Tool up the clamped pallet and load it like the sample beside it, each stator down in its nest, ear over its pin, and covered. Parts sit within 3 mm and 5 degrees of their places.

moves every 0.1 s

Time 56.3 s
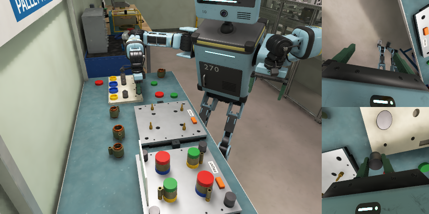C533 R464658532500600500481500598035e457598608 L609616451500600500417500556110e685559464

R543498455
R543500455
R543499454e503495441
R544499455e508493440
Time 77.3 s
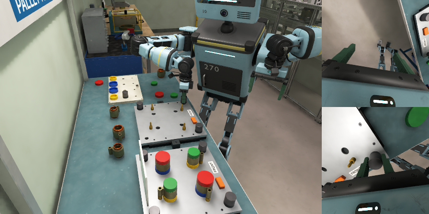C533 R529663513500600500520500598034e466595555 L609616451500600500417500556110e685559463

R500503500
R500504500
R500504500
R500503500
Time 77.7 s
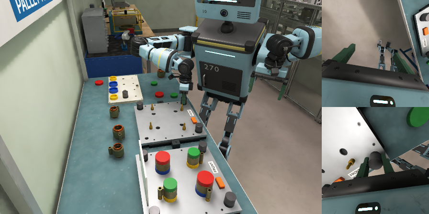C533 R529665513500600500520500598034e466596554 L609616451500600500417500556110e685559463

R500502500
hold
hold
R500499500
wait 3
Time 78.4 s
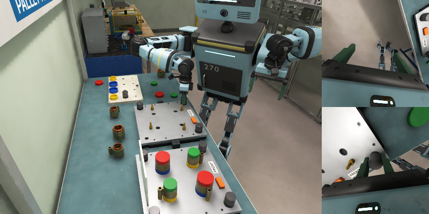C533 R529665513500600500520500598034e466596554 L609616451500600500417500556110e685559463

R500500500500500500529
hold
hold
hold
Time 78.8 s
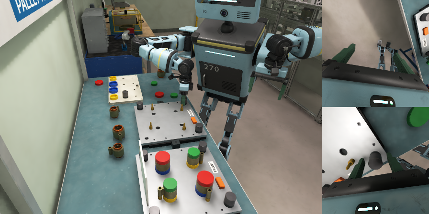C533 R529665513500600500520500598063e466596554 L609616451500600500417500556110e685559463

hold
R500495500
R499489500
R489486502
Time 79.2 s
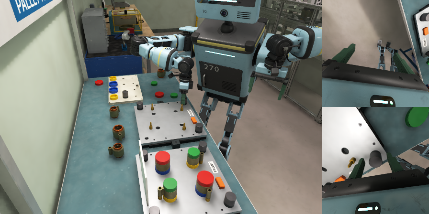C533 R529662513500600500520500598063e465595555 L609616451500600500417500556110e685559463

R477487505500498500500
R461491509500497500500
R448495512500497500500
R442498513500497500500e486501554
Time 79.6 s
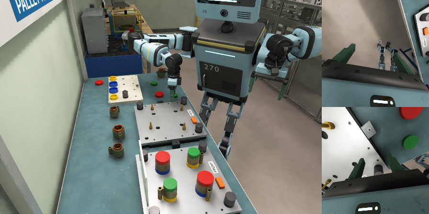C533 R510658518500600500516500599063e459594571 L609616451500600500417500556110e685559463

R441500513500496500500e490502553
R442500513500496500500e495503547
R441500513500496500500
R441500512500496501500
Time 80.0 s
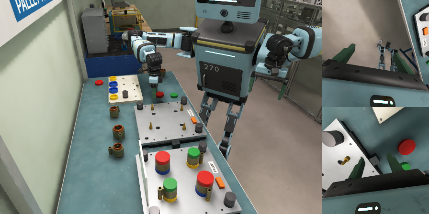C533 R487658523500600500511500599063e456595593 L609616451500600500417500556110e685559463

R441501512500496501500
R441500512500497501500
R441500513501497500500
R440500513501496500500e502500515
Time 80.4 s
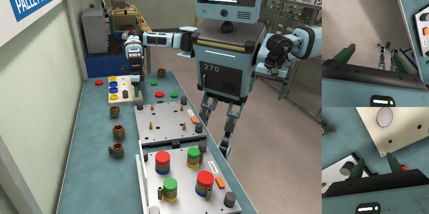C533 R461658529500600500506500600063e457598605 L609616451500600500417500556110e685559463

R441500513500496501500e502499511
R442501512500496501500e501500506
R443503512500496501500e500501500
R450505510500496501500e499501495
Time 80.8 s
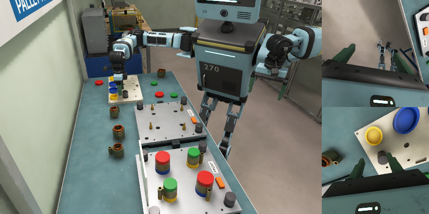C533 R436659535501600500500500600063e457598608 L609616451500600500417500556110e685559463

R459505508500496501500
R472507505500497501500
R484508503500498501500
R493505500
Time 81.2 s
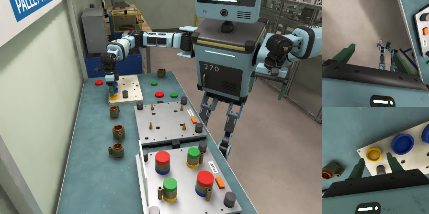C533 R422662538500600500495500600063e457599606 L609616451500600500417500556110e685559463

hold
hold
R500500500
R500501500
R501507498
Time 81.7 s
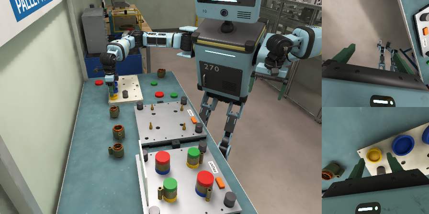C533 R422662538500600500495500600063e457599606 L609616451500600500417500556110e685559463

R502515497
R501520497
R500520499
R500514500
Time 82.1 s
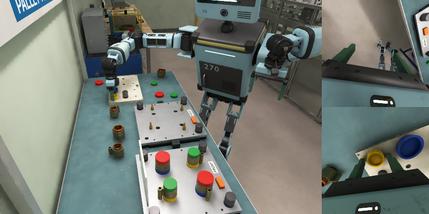C533 R422670536500600500495500600063e457601604 L609616451500600500417500556110e685559463

hold
hold
hold
R500501500500499499460
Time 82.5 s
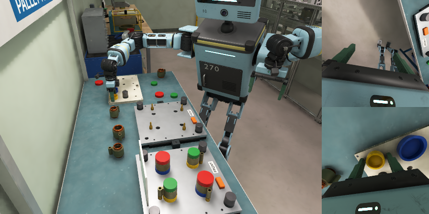C533 R422671536500600500495500600063e457601604 L609616451500600500417500556110e685559463

R500501500500499499460
R500500501500500500460
R500500501500500500490
R500498500500500500490
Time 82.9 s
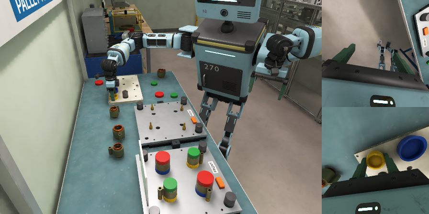C533 R422671537500600500494500600049e457601604 L609616451500600500417500556110e685559463

R500491500500500500490
R501481498
R505472494
R512467486
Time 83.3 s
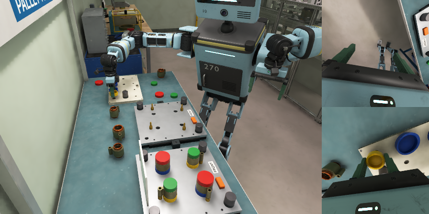C533 R423664535500600500494500600049e457600604 L609616451500600500417500556110e685559463

R523466473
R532469463e499485478
R538475458
R540481456
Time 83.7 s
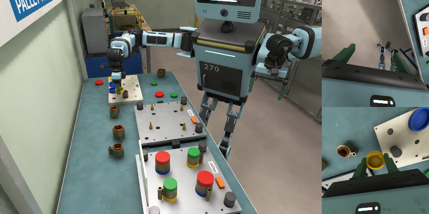C533 R438650518500600500494500600049e456594595 L609616451500600500417500556110e685559463

R540486456500500500500
R540489455
R541492454e507490457
R540495454
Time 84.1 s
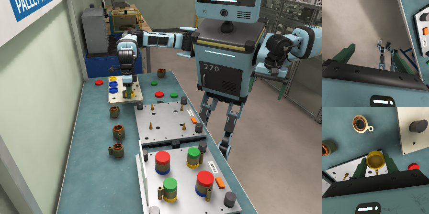C533 R454646501500600500494500600049e458591578 L609616451500600500417500556110e685559463

R540497453
R541500454
R541499454
R541500454
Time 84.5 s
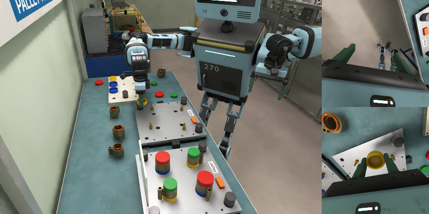C533 R474645478500600500494500600049e465589557 L609616451500600500417500556110e685559463

R541501454
R539504455
R534513462e529504462
R525524472
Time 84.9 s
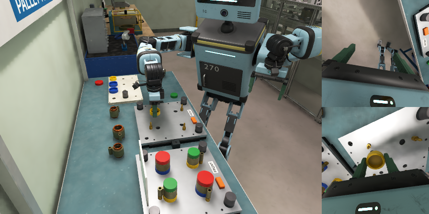C533 R490649460501600501494499600049e478591538 L609616451500600500417500556110e685559463

R512531486
R502532496
R499525501
R499515501
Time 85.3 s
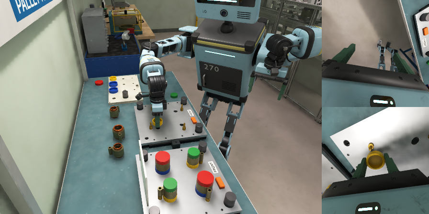C533 R492660458501600500494500600049e481597534 L609616451500600500417500556110e685559463

R500506500
hold
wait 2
R501501501
R502503500
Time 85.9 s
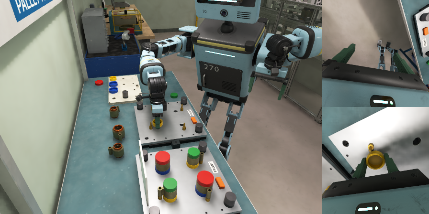C533 R492662458500600500494500600049e481598534 L609616451500600500417500556110e685559463

R502504500
R501504500
R500505500
R500505500
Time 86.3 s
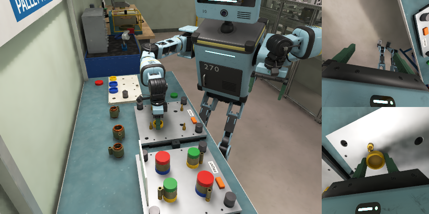C533 R492664458501600500494500600049e481599534 L609616451500600500417500556110e685559463

R500505500
R500504500
R500504500
R501505500
